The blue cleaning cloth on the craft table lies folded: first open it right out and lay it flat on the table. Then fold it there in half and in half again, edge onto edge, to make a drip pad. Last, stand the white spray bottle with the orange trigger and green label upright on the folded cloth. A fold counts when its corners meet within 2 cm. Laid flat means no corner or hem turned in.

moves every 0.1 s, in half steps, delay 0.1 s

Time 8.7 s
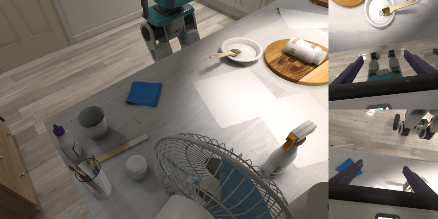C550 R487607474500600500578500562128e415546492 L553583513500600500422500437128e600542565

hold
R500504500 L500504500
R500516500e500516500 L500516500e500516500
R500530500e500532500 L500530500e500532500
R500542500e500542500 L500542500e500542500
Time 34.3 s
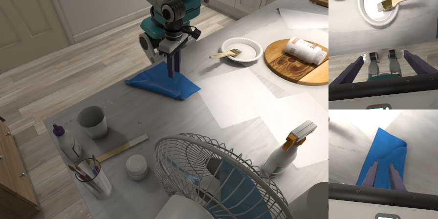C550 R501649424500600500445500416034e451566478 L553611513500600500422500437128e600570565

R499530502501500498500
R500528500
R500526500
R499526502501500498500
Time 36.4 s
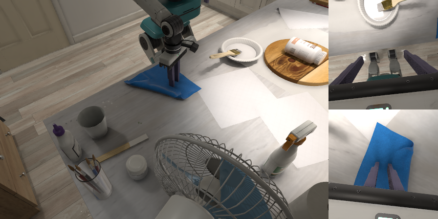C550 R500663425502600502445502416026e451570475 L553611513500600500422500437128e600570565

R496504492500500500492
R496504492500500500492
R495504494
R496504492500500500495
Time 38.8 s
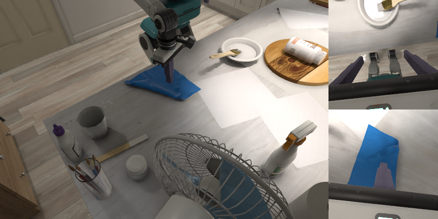C550 R496653417502600502445503416000e452570475 L553611513500600500422500437128e600570565

R537536545499506502500
R533538540
R522534525497502501500
R511528512
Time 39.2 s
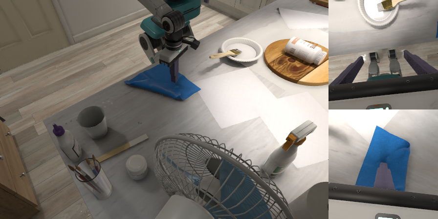C550 R501658423501600502443502418000e453569476 L553611513500600500422500437128e600570565

R504518505
hold
R500504500
hold
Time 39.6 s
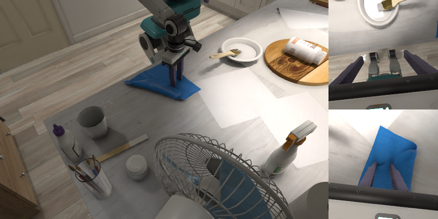C550 R503663425501600500443500418040e454569476 L553611513500600500422500437128e600570565

hold
R499504502503500499490
hold
hold
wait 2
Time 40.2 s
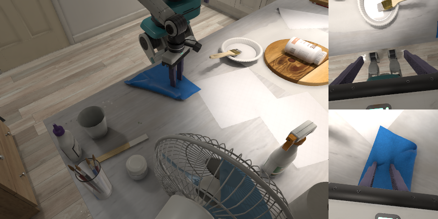C550 R503663425501600501443501418040e454569475 L553611513500600500422500437128e600570565

hold
R498504499500500500490
R497504498500500500490
R495504494501500498490
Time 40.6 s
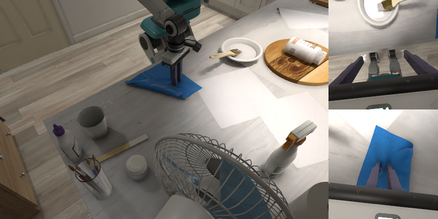C550 R503663425501600500443501418020e454569476 L553611513500600500422500437128e600570565

R492504490503500499490
R492504490502500501490
R493504493
R493504493
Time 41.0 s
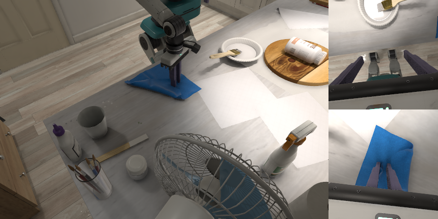C550 R502663424501600501443501418020e454570475 L553611513500600500422500437128e600570565

R491504492500500500495
R492504490500500500495
R495504494
hold
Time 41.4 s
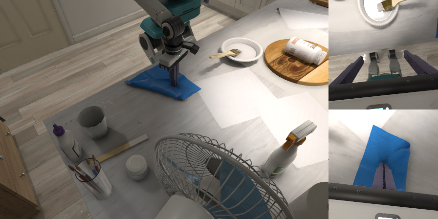C550 R501663422501600500443501418002e453571475 L553611513500600500422500437128e600570565

R495496497
R493488493
R492474487
R490464486
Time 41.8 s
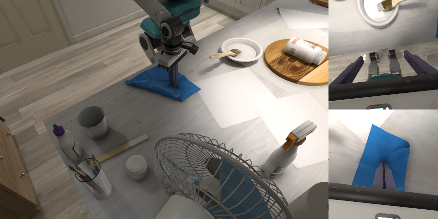C550 R500662421501600501443501418002e453571475 L553611513500600500422500437128e600570565

R490462486
R490466486
R494478491
hold
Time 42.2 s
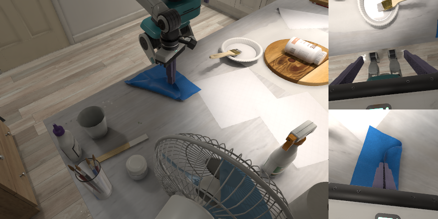C550 R498655418501600501443501418002e453569476 L553611513500600500422500437128e600570565

hold
hold
R493480471493500500500
R484460443486500500500
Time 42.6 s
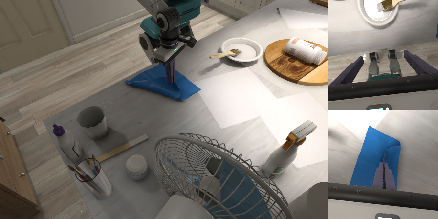C550 R497652417501600500443501418002e453569476 L553611513500600500422500437128e600570565

R474464431486500500500
R468482427486500500500
R467502424483500500500
R467514424481500499500
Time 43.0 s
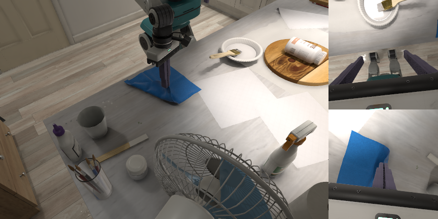C550 R492646403501600490443493418002e455570475 L553611513500600500422500437128e600570565

R470530431482500498500
R471546439482502498500
R478552451484502499500
R483550461488500499500
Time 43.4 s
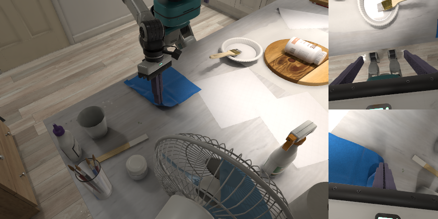C550 R485652388502597478442483420002e455577472 L553611513500600500422500437128e600570565

R490538476
R496526488497500501518
R501512496
hold
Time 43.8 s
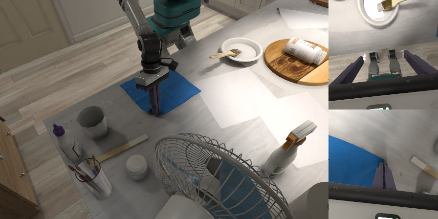C550 R483661382502596473442479421002e455582470 L553611513500600500422500437128e600570565

hold
hold
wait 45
R498500499
R496500492
